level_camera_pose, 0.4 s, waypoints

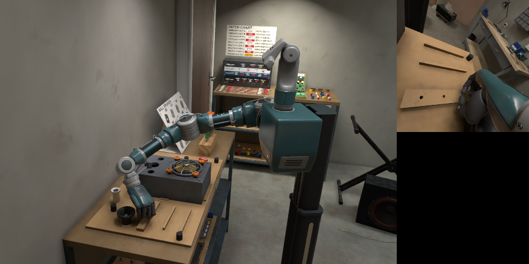R -188 806 1076, 0 100 0, 73 0 -69, 0, tips 18 34 107, 19 53 108, 6 43 72, -10 40 64, -21 39 58. Base. Camera 836, 1 37 93, 100 -2 0
R453702519500600500573500431000t500500500i500500500m500500500r500500500l500500500 B500500500

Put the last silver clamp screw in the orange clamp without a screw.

R453697519t500502500i501497499m500500499r500501499l500500499
